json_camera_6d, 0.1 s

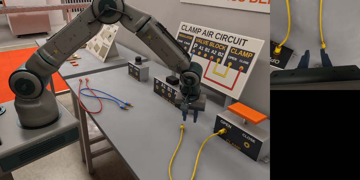R 227 117 897, 14 77 63, -93 -12 35, 31. Base. Camera 599, -1 -89 -46
{"arm": {"position": [0.227, 0.117, 0.897], "rotation": [-0.344, 0.629, -0.697, -0.929, -0.120, 0.350], "gripper": 0.031}, "base": [0.000, 0.000, 0.000]}

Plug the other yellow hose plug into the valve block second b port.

{"arm": {"position": [0.210, 0.120, 0.907], "rotation": [-0.236, 0.648, -0.724, -0.968, -0.096, 0.230], "gripper": 0.031}, "base": [0.000, 0.000, 0.000]}
